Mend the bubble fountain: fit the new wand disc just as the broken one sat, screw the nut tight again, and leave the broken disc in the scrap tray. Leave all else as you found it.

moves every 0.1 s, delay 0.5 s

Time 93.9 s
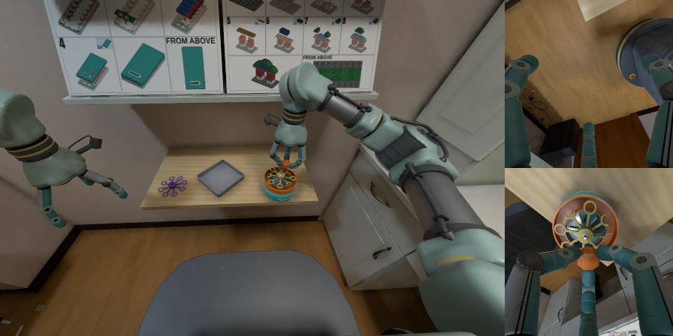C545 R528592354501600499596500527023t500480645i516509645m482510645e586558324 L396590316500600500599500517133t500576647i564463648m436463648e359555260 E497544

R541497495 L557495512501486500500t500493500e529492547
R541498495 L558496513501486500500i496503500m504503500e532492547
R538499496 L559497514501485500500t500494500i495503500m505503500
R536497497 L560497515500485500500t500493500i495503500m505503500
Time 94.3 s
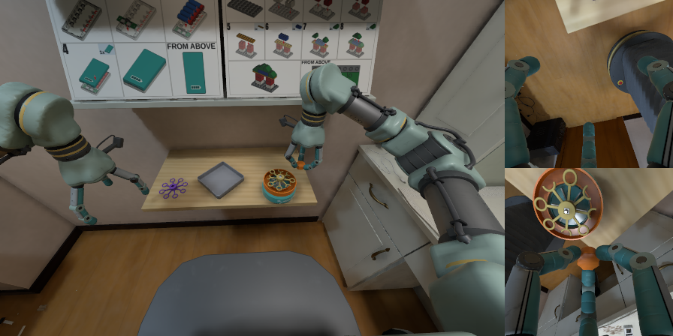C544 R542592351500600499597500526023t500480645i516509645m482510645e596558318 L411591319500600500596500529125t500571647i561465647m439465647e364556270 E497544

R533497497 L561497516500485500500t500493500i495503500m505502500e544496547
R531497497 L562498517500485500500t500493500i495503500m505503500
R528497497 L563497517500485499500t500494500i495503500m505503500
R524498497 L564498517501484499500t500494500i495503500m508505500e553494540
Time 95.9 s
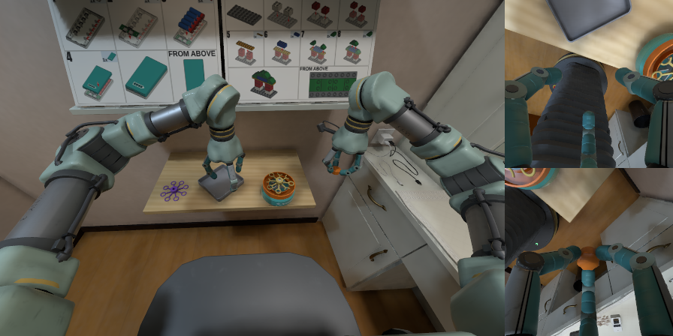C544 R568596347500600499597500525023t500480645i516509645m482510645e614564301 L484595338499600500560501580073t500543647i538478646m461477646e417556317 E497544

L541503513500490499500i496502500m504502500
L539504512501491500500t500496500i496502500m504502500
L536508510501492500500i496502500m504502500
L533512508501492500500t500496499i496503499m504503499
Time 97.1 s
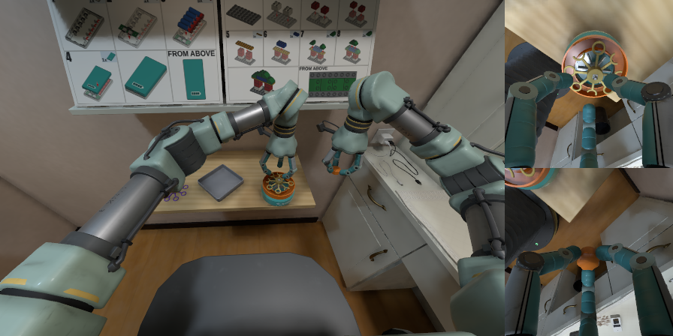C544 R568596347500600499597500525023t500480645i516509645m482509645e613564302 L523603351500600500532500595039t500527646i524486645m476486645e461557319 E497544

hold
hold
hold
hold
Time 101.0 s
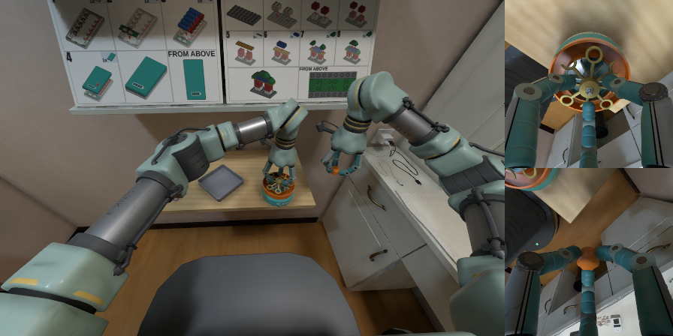C544 R568596347500600499597500525023t500480645i516509645m482509645e613564302 L524612352499600501531500595038t500527647i523486646m477487647e461560319 E497544

L499500498
L499500498
L499500498
hold
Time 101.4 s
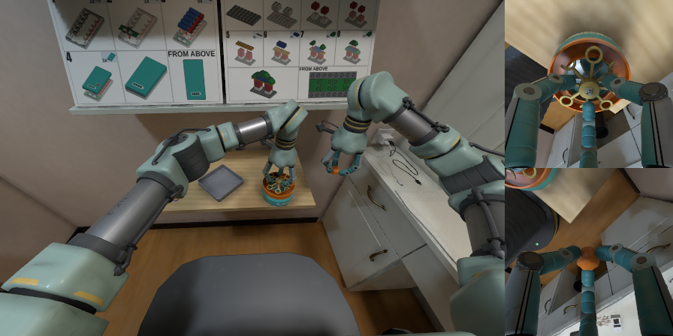C544 R567596347500600499597500525023t500480645i516509645m482509645e613564302 L524613352499600501531500595038t500527647i523486646m477487647e461561319 E497544

L498501499
hold
hold
Ri484489491 L499500498
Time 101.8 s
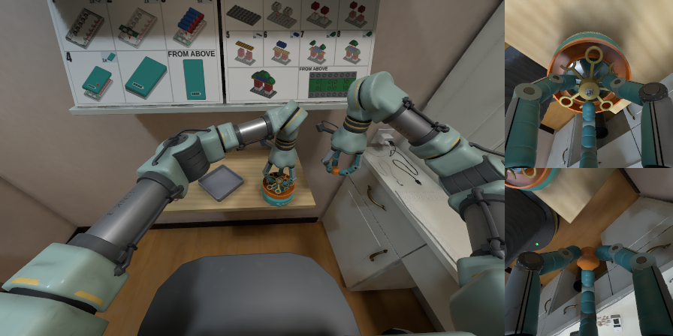C544 R567596347500600499597500525023t500480645i516509645m482509645e613564302 L524613352499600501531500595038t500527647i523486646m477487647e461561319 E497544

L499500498
L499501498
hold
L499499499
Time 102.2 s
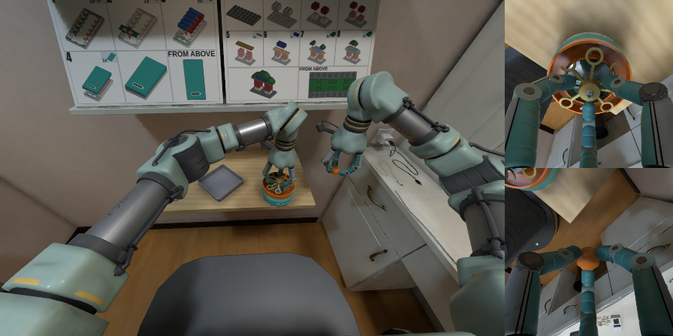C544 R567596347500600499597500525023t500480645i516509645m482509645e613564302 L524614352499600501531500595038t500527647i523486646m477487647e461562319 E497544

hold
Lt500499500
hold
Rt500513494i483490490m517490491
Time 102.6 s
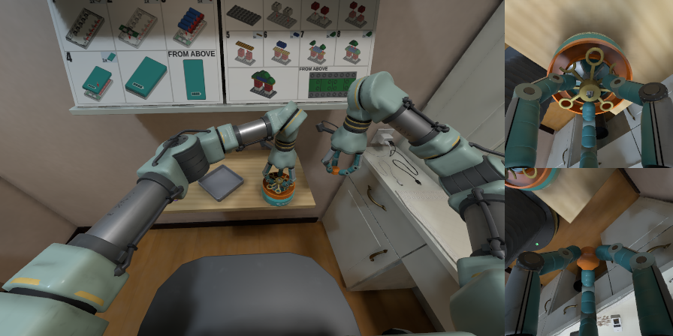C544 R567596347500600499597500525023t500480645i517509645m482509645e613564302 L524614352500600501531499595038t500527647i523486646m477487646e461562319 E497544

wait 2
L500499498
Lt500494500i495503500m505503500
Lt500493500m506503500
Lt500496498i495503498m505503498
L499499498t500493497i491506496m510506496
Lt500492496i490506495m511506495
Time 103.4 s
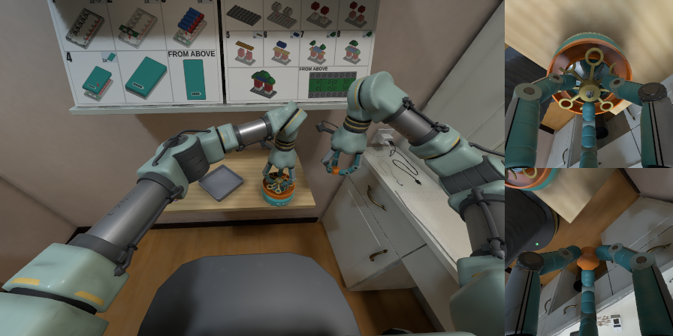C544 R567596347500600499597500525023t500480645i516509645m482509645e613564302 L524614352499600501531500595037t500526647i523486646m477487647e461562319 E497544

Lt500494499i494504498m507504498
hold
Li494503498
hold
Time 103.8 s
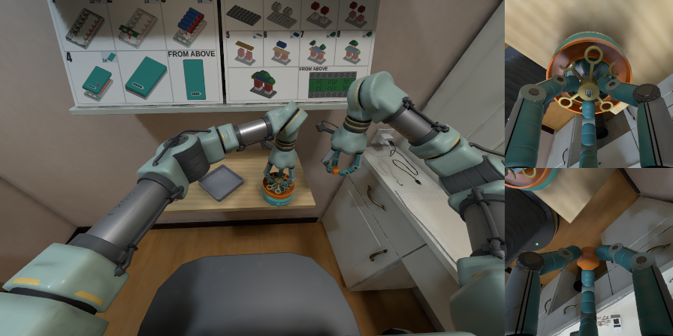C544 R567596347500600499597500525023t500480645i516509645m482509645e613564302 L524614351499600501531500595027t500521646i518489646m481489646e461562319 E497544

hold
L499498499
L499497499
L499496499
L499495499
L499494498
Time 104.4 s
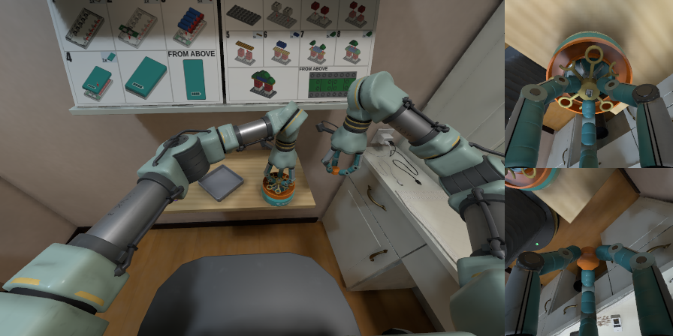C544 R567596347500600499597500525023t500480645i516509645m482509645e613564302 L524614351499600501531500595024t500520646i517490646m483490646e461562319 E497544

L499494498
L499493498
L498492498
L498490498m507504496
L498490498t500494497i493503497
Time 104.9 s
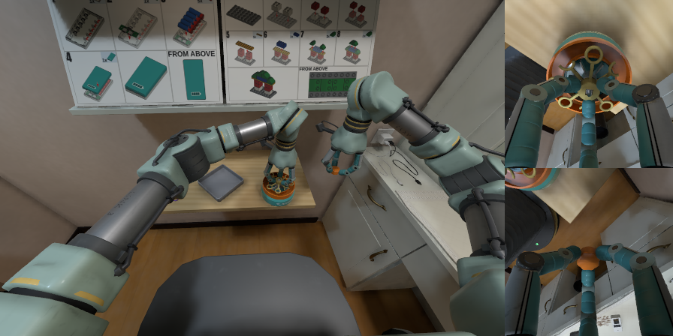C544 R567596347500600499597500525023t500480645i516509645m482509645e613564302 L524613351499600501531500595024t500520646i517490646m482490646e461561319 E497544

L499490498
Ri482491490 L499490499m507504497
L499490499i493504497m508505497
L499490499
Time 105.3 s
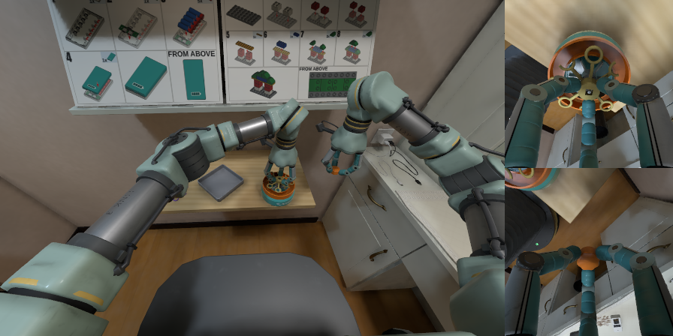C544 R567596347500600499597500525023t500480645i516509645m482509645e613564302 L524612351499600501531500595024t500520646i517490646m482490646e461560319 E497544

L499491499
L499491499m509505496
L499493499i492505497
hold
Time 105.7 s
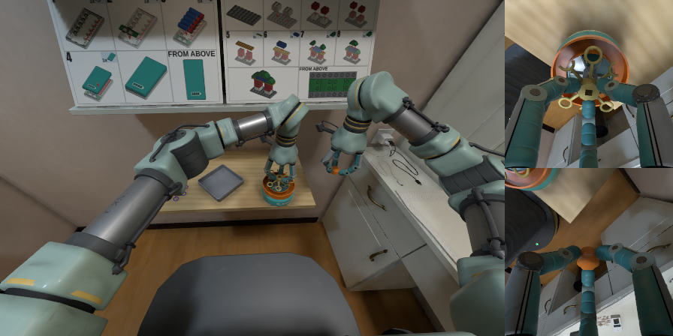C544 R567596347500600499597500525023t500480645i516509645m482509645e613564302 L524609351499600501531500595024t500519646i517490646m482490646e461558319 E497544

Lt500494498
Li491505496
L499498499m510505496
Lt500493497
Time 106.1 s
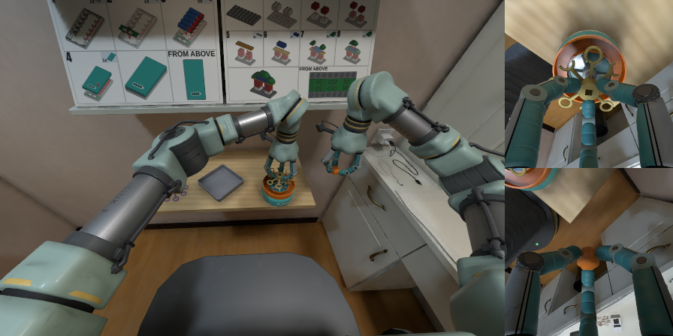C544 R567596347500600499597500525023t500480645i516509645m482509645e613564302 L524607351499600501531500595024t500519646i517490646m483490646e461556319 E497544

hold
L497498498
L492498498501499500500
Ri483489491 L486498498501497500500
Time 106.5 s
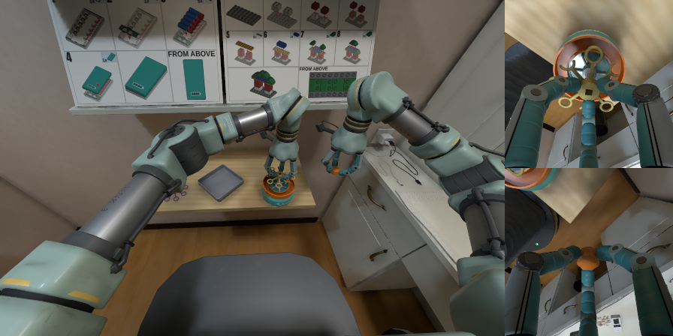C544 R567596347500600499597500525023t500480645i516509645m482509645e613564302 L524606351499600501531500595024t500519646i517490646m483490646e461556319 E497544

L480498499502496500500
L476498499502496500500
L473498499503495500500
L471499499503495500500
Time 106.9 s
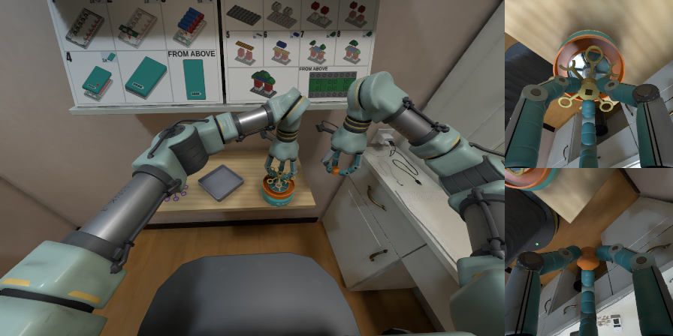C544 R567596347500600499597500525023t500480645i516509645m482509645e613564302 L524606351499600501531500595023t500519646i517490646m483490646e461556319 E497544

L469499499504494500500
L467499500504494500500
L465499502505494499500
L464499503505494499500
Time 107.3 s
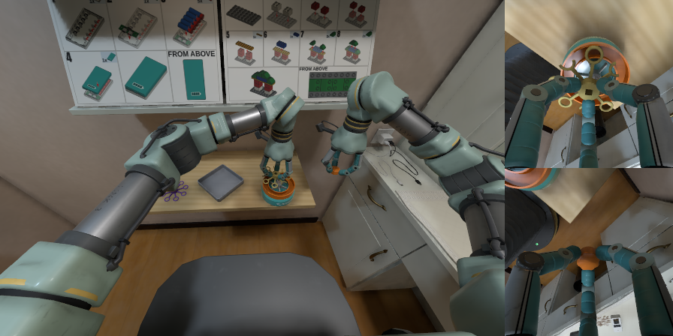C544 R567596347500600499597500525023t500480645i516509646m482509645e613564302 L519605351499600502528498596023t500519646i517490646m483490646e456556320 E497544

L463500505505493499500
L463501505506493499500
L462503505507493499500
L461505505508493499500
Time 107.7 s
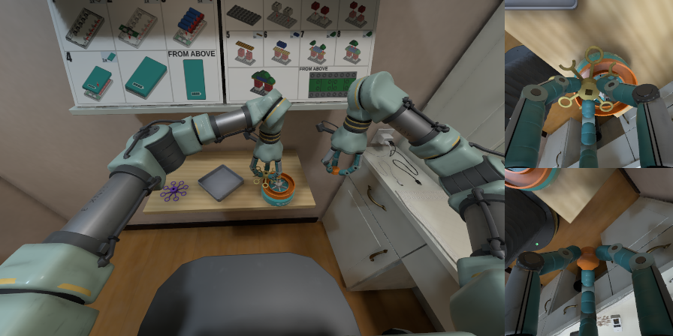C544 R568596347500600499597500525023t500480645i516509646m482509645e613564302 L509605352499600507522494597023t500519646i517490646m483490646e443557321 E497544

L461509506508493499500e462500493
L461511506508493499500
L462513506507493499500i490504495m509506495
L463513506506493499500
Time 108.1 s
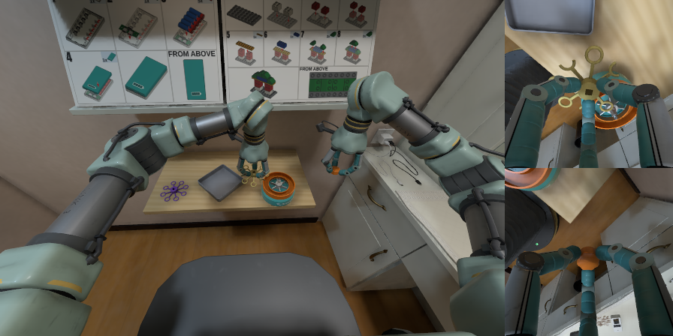C544 R568596347500600499597500525023t500480645i516509646m482509645e613564302 L500606354500599512515489598023t500519646i517490646m483490646e435558320 E497544

L465514507505493499500
L467515508503493499500
L468516509502493499500
L469518510501494499500
